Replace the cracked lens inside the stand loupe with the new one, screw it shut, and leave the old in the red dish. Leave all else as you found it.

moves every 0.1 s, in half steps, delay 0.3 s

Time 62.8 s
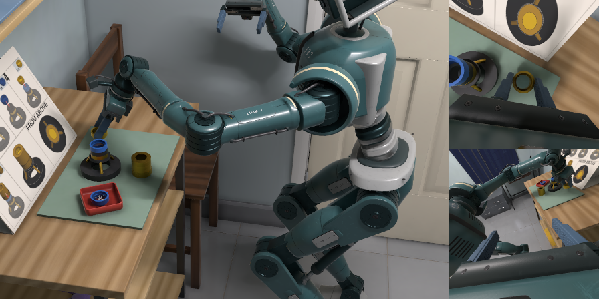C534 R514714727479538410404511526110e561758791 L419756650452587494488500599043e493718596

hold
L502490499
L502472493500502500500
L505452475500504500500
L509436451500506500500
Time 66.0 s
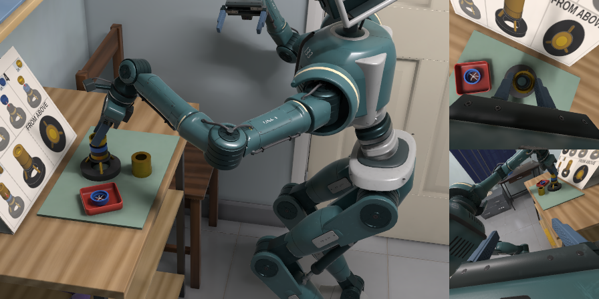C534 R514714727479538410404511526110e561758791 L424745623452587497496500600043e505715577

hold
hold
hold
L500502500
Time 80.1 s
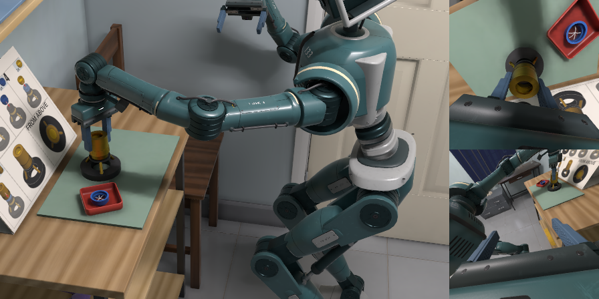C534 R514714727479538410404511526110e561758791 L425751623500600501435500424050e493709596

L503506497499536498500
L503504497499574498500
L502504496497598500500
L502504496497610500500
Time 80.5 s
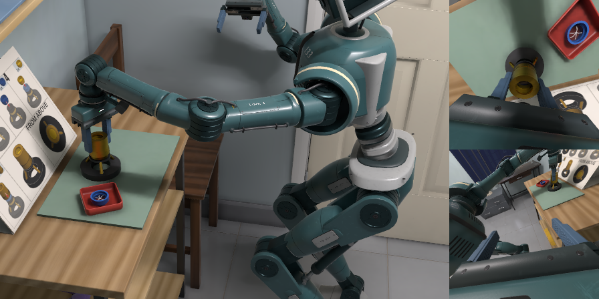C534 R514714727479538410404511526110e561758791 L425751623499600501428500431050e493709596

L499504496497616500500
L499504496497616500500
L498504494498616501500
L496504495500618503500
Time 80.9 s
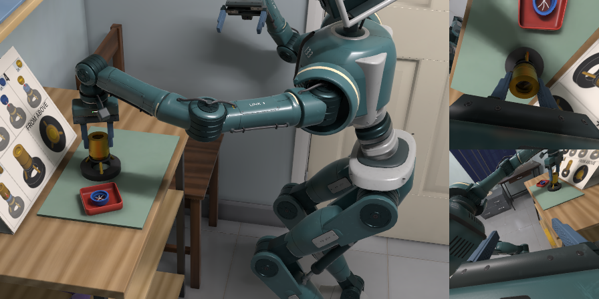C534 R514714727479538410404511526110e561758791 L425751624501600501400501503050e493709596

L495504497500618503500
L496504498500616503500
L496502498500616503500
L497502500500616503500
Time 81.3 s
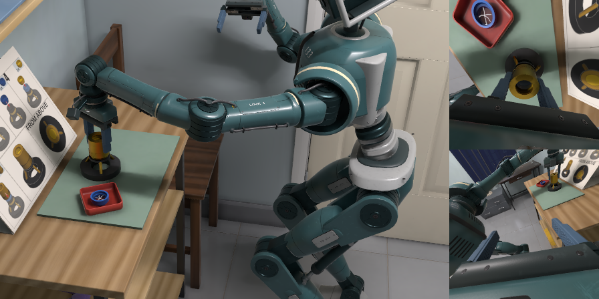C534 R514714727479538410404511526110e561758791 L425752623501600500438500578050e493709596

L496502501500618503500
L496502501501618502500
L496502501501618502500
L496502501501618502500
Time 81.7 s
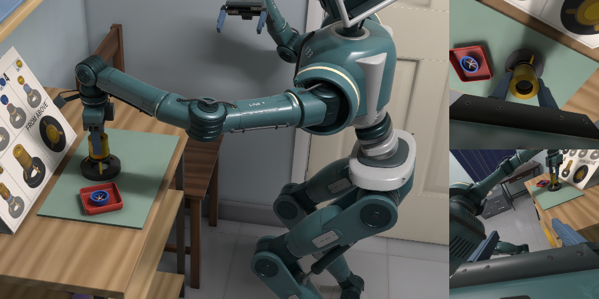C534 R514714727479538410404511526110e561758791 L425752623501600500520500598050e493709596

L497502503501616502500
L497502503501616502500
L497502503500616500500
L497502503500618500500e503494500
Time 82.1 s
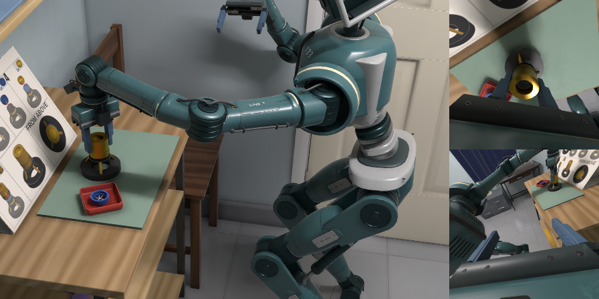C534 R514714727479538410404511526110e561758791 L425752623500600500588500548050e494709596

L497502503500618500500
L498502501500618500500
L500502503500618500500
L500502503500616500500
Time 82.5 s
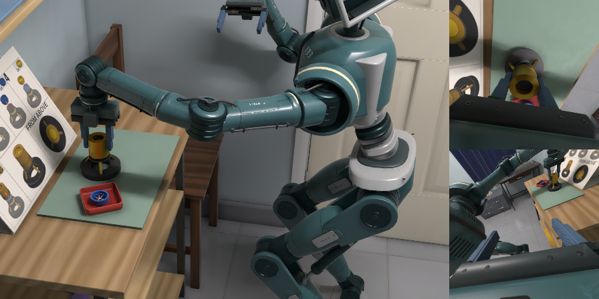C534 R514714727479538410404511526110e561758791 L425752623500600500593500464050e494709596

L500502503500616500500
L498502501500612500500
L498502501500592500500
L500502500500568500514
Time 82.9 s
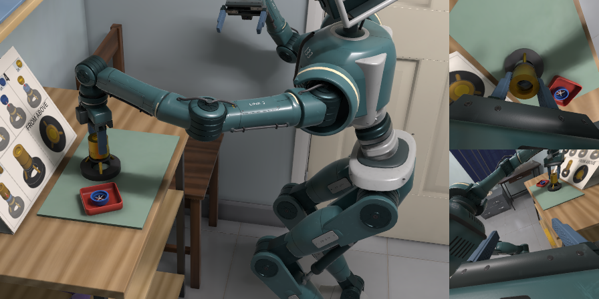C534 R514714727479538410404511526110e561758791 L425752623500600500531500405050e494709596

L500502500500536500510
L500502500
hold
hold
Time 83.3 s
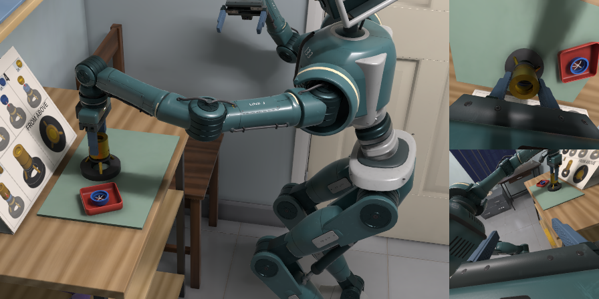C534 R514714727479538410404511526110e561758791 L425752623500600500480500402060e494709596

hold
L500498500500466500500
L500496500500430500500
L501496502500408500500
L501498502500398500500
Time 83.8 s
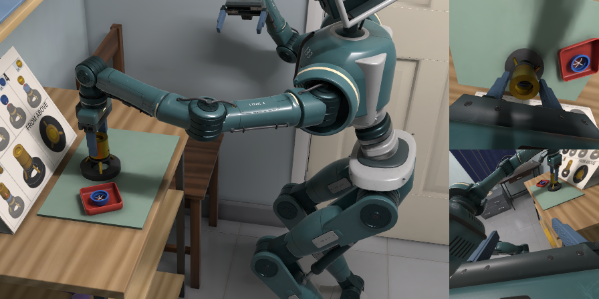C534 R514714727479538410404511526110e561758791 L425752623500600500490500401060e494709596

L500500500500394500500
L499500498500392500500
L500500500500392500500
L500500500500392500500e502494499
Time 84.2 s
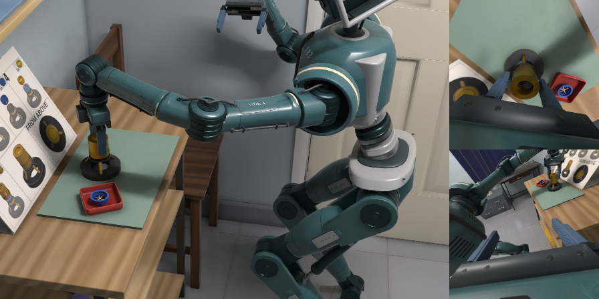C534 R514714727479538410404511526110e561758791 L425752623500600500559500419060e494709596

L500502500501392502500
L500500500501392502500
L500500500500392500500
L500500500500392500500
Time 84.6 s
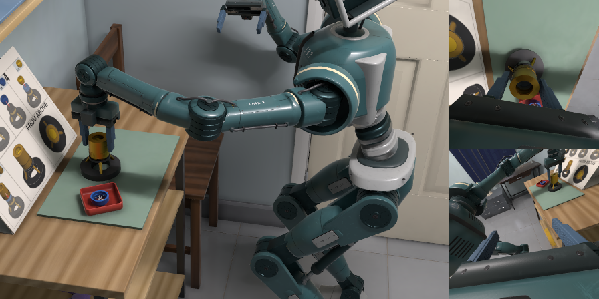C534 R514714727479538410404511526110e561758791 L425752623500600500599500488060e494708596

L500500500500392500500
L500500500500394500500
L500500500500392500500
L500500500500392500500
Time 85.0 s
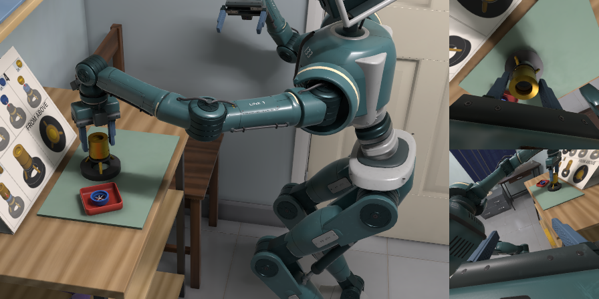C534 R514714727479538410404511526110e561758791 L425752623500600500577500563060e494709596

L500500500500392500500
L500500500501392502500
L500500500501392502500
L500502500502392499500
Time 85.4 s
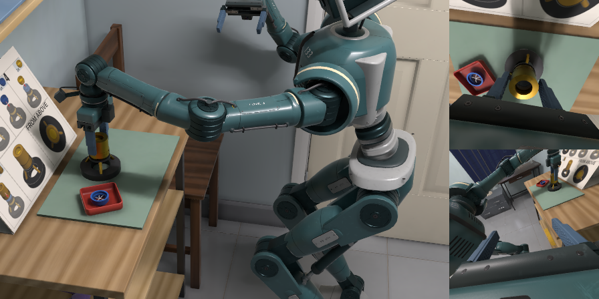C534 R514714727479538410404511526110e561758791 L425751623500600499507501600060e493709596

L500502500502392499500e498494501
L500500500500396500500
L502498499500416500500
L500500500500438500460
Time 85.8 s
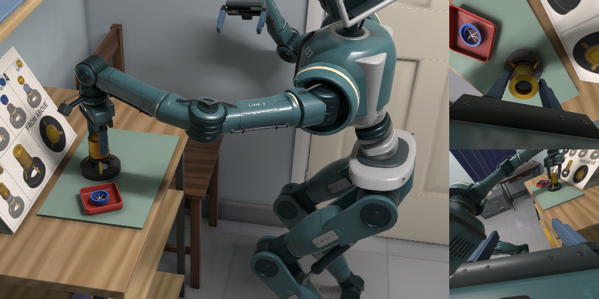C534 R514714727479538410404511526110e561758791 L425752623500600500433500574060e493709596

L500500500500466500460
L500500500500490500460
L498500501500500500460
L498500501500506500490
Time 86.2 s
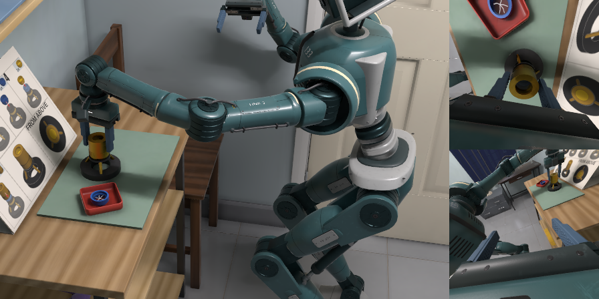C534 R514714727479538410404511526110e561758791 L425752623500600500406500534049e494709596

L500502500500534500490
L500504500500566500490
L498506501500590500500
L498506501500604500500
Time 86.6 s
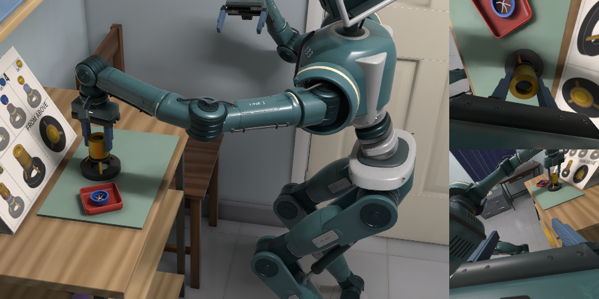C534 R514714727479538410404511526110e561758791 L425752623500600500410500544049e494709596

L498506501500608500500
L498506501500610500500
L498506501500610500500
L498506501498610501500
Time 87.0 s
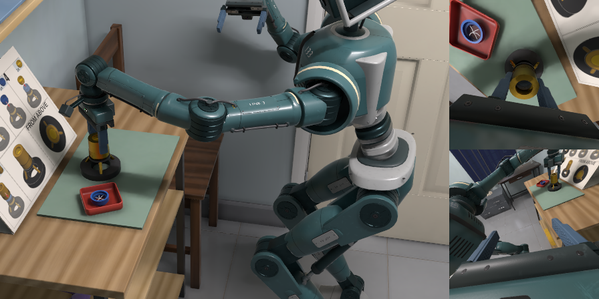C534 R514714727479538410404510526110e561758791 L425752623500600500462500592049e494709596

L498506501498608501500
L498506501500610500500
L498506501500610500500
L498506501498610501500
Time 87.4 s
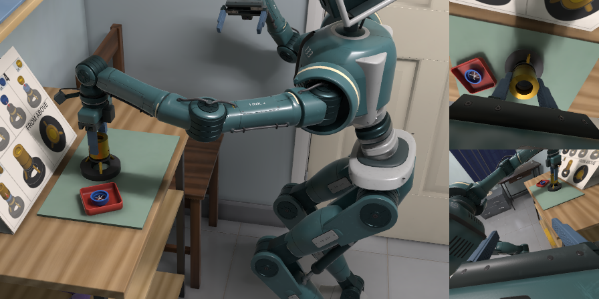C534 R514714727479538410404511526110e561758791 L425752623500600500541500591049e494709596

L498506501500610500500
L498504501500608500500
L498504501500608500500
L498504501500610500500
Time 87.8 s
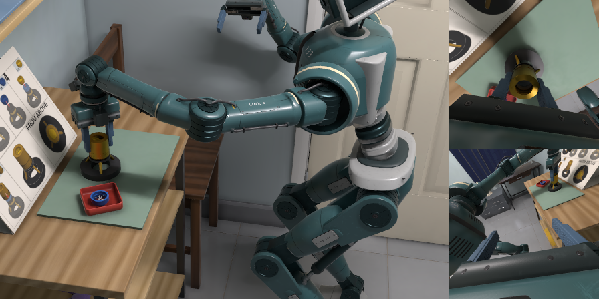C534 R514714727479538410404511526110e561758791 L425752623500600500594500533049e494709596

L498504501500610500500
L498504501500610500500
L498504501500610500500
L498504501500608500500
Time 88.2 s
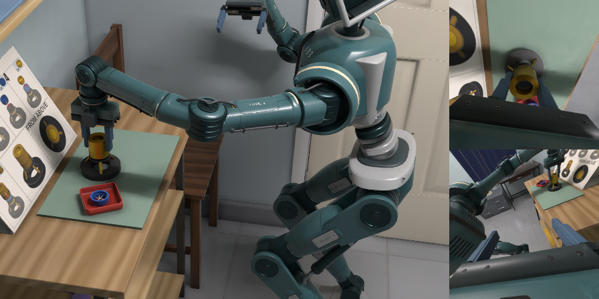C534 R514714727479538410404511526110e561758791 L425752623500600500589500455049e494709596

L498504501500610500500
L498504501500606500500
L498504501500586500500
L498504501500562500514
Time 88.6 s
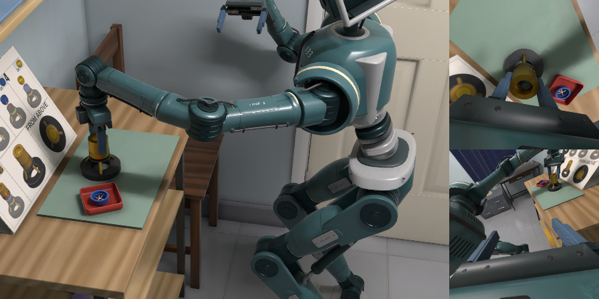C534 R514714727479538410404511526110e561758791 L425752623500600500528500404049e493709596

L498504501501534502511
hold
L498504501500502500500
hold
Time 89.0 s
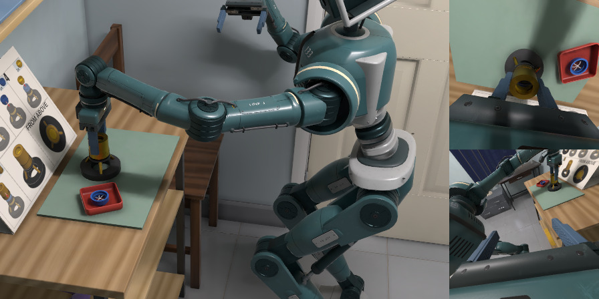C534 R514714727479538410404511526110e561758791 L425752623500600500481500402049e494709596

hold
L502500499
hold
hold
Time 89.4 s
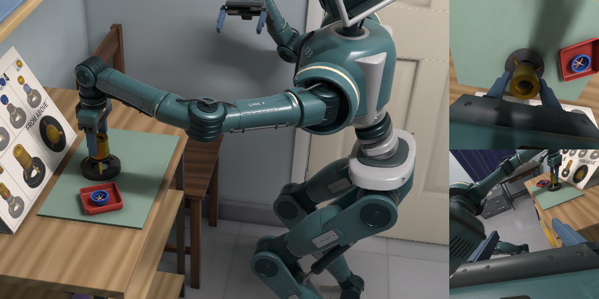C534 R514714727479538410404511526110e561758791 L425752623500600500480500402060e493709596

hold
L500498500500464500500
L502496499500424500500e503492497
L502496499500400500500
L500498500500388500500
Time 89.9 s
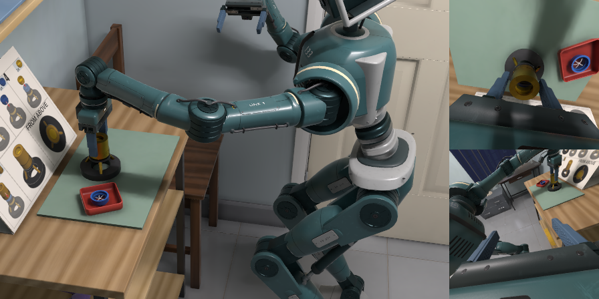C534 R514714727479538410404511526110e561758791 L425752623500600500483500401060e494709596

L500500500500382500500
L500502500500382500500
L500500500500382500500
L500500500500382500500
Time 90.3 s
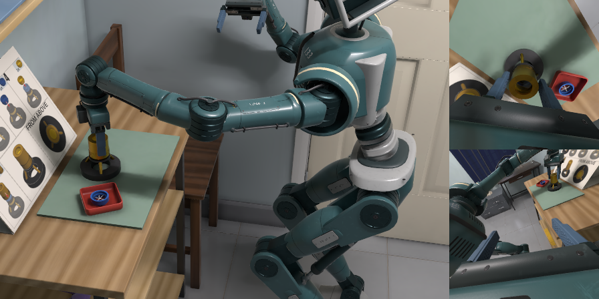C534 R514714727479538410404511526110e561758791 L425752623500600500557500418060e494709595

L500500500500382500500
L500500500501382502500
L500500500501382502500
L500500500500380500500
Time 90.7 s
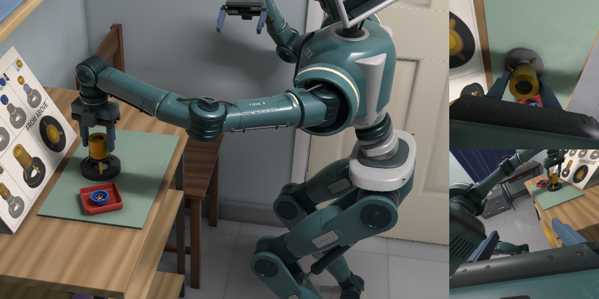C534 R514714727479538410404511526110e561758791 L425752623500600500600500492060e494709596

L500500500500382500500
L500500500500382500500
L500500500500380500500
L500500500500382500500e498494501
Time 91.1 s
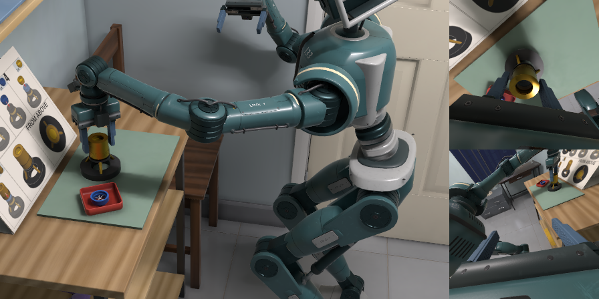C534 R514714727479538410404511526110e561758791 L425752623500600500569500572060e494709596

L500500500500382500500
L500500500501382502500
L500500500500382500500
L500500500500386500500
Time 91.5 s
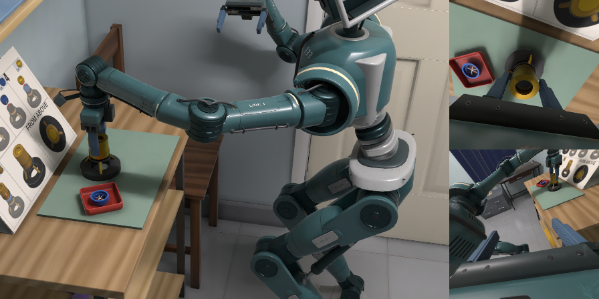C534 R514714727479538410404511526110e561758791 L425752623500600500488501599060e494709596

L500500500500406500500
L500500500500432500460
L500500500500464500460
L500500500500488500460
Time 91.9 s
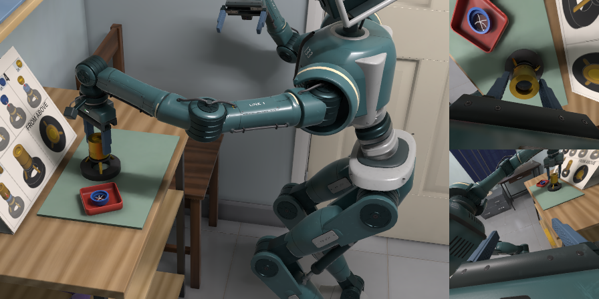C534 R514714727479538410404511526110e561758791 L425752623500600500417500556060e494709596

L500500500500498500490
L500502500500506500490
L500504500500534500490
L500506500500566500500
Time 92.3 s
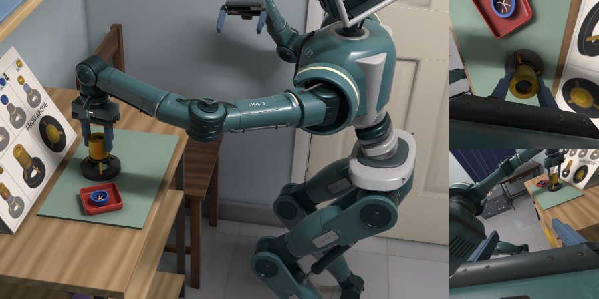C534 R514714727479538410404511526110e561758791 L425752623500600500406500535050e494709596

L500506500500590500500
L502506499500604500500
L502506499500608500500
L500506500500610500500
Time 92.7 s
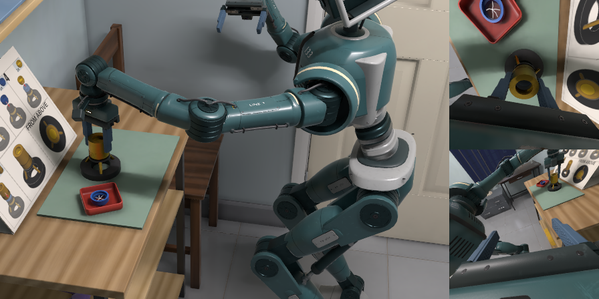C534 R514714727479538410404511526110e561758791 L425752623500600500423500563050e494709596

L500506500500610500500
L500506500500610500500
L500506500500608500500
L500506500500610500500
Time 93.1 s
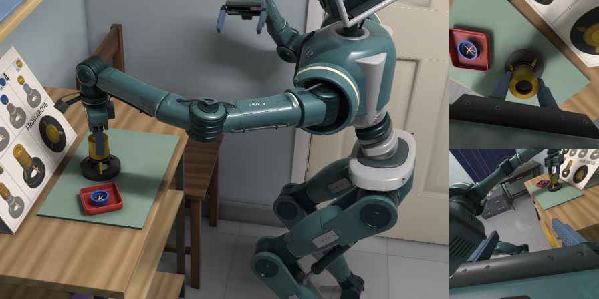C534 R514714727479538410404511526110e561758791 L425752623500600500492500600050e494710596

L500506500500610500500
L500506500498608501500
L500506500498610501500
L500506500498610501500e500494497
